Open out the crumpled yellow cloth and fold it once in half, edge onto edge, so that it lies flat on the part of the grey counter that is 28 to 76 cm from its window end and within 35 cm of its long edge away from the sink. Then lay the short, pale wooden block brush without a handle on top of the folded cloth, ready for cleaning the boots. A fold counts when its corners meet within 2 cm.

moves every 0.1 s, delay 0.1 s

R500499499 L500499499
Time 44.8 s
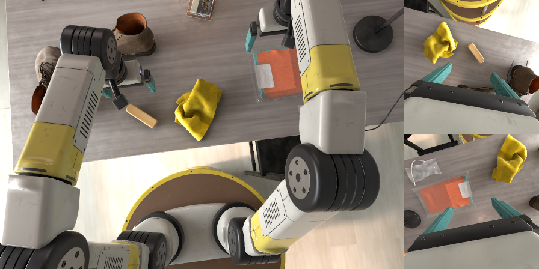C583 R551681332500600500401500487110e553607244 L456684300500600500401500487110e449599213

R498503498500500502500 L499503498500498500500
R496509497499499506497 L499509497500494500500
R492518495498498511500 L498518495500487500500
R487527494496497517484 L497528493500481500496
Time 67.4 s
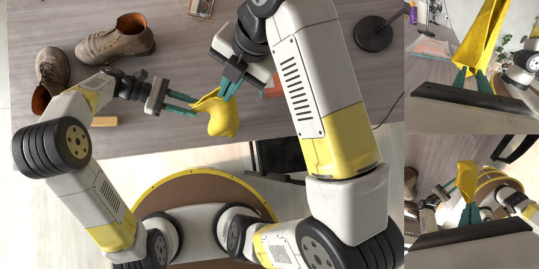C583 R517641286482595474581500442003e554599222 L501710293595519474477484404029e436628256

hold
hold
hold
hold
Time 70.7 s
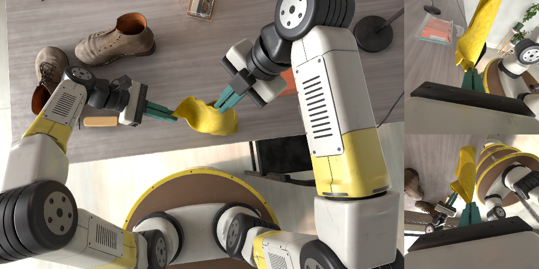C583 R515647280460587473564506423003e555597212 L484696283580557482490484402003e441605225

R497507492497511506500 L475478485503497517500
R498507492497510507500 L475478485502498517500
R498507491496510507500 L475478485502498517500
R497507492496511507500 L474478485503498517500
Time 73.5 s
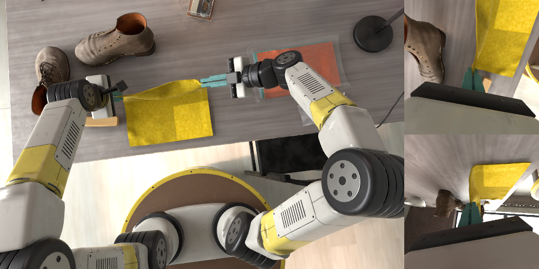C583 R505710317419559508512529405003e572614247 L439712307505596529511528405003e444600214

R496528531506501500500 L496526529506500501500
R496525530506500501500 L496524529506500501500
R497523529505500501500 L497522528506500501500
R497522528505501500500 L497520527506500501500
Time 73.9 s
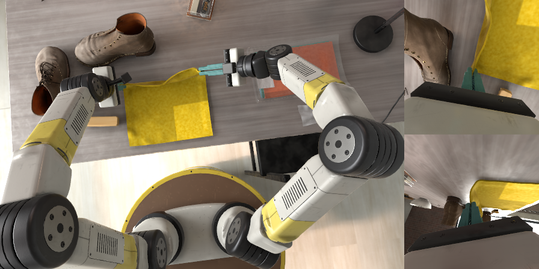C583 R503723331419557512512537408003e575626261 L437724320504593536511536407003e442606228

R496520527505501500500 L496519526505500500500
R497519525504501500500 L496518524505500500500
R498515519503501500500 L498514518504500500500
R499509512503501500500 L499508511503500500500
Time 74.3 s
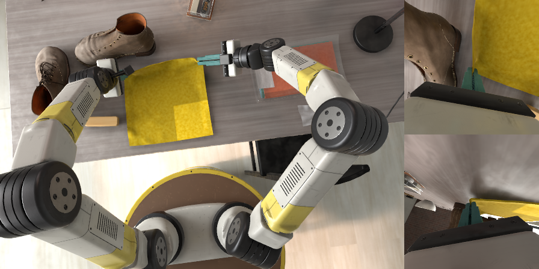C583 R502732343419556516511542410003e576636269 L436732331504590542510542410003e439612238

R499503505 L499503504
hold
R500499499 L500499499
hold
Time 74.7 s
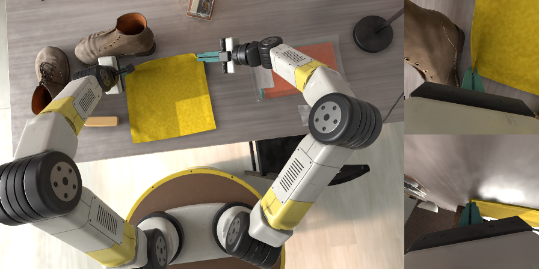C583 R501734346419556518510544411003e577637270 L436734334504590544510544411003e439612239

R500499498
R500495494 L501495495
R501489489e498491494 L501489490
R503480482e498483486 L502480482
R504474475e499477480 L503475476
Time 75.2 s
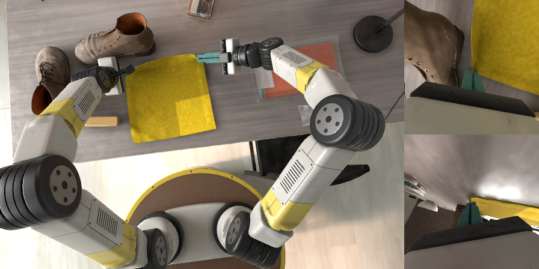C583 R502732344419555518510544411003e577635268 L436732332504590544510544411003e439611236

R505473470 L504473472
R504474468 L505474470
R505477466 L505476468
R505479464 L505480466
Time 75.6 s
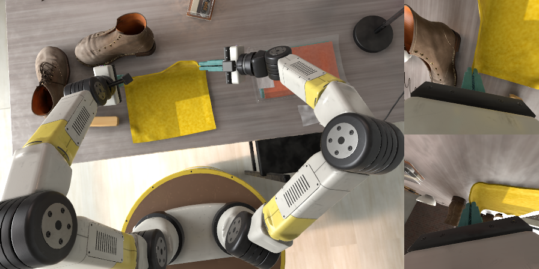C583 R504720331419556518510544411003e577623256 L438720320504589545511544411003e442603222

R505485464 L504485466
R505491465 L504492466
R505501465 L504501467
R505509466 L504509469
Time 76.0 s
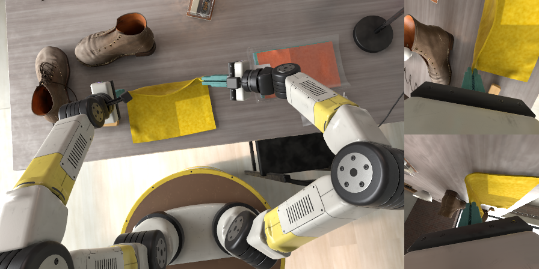C583 R506714314419556518510544411003e576612241 L440714304504589545510544411003e444598204

R505514468 L504514471
R505515470e514504495 L504515471
R504516472e531513493 L504515473498500500500
R504517474e542520492 L504516476496500500500
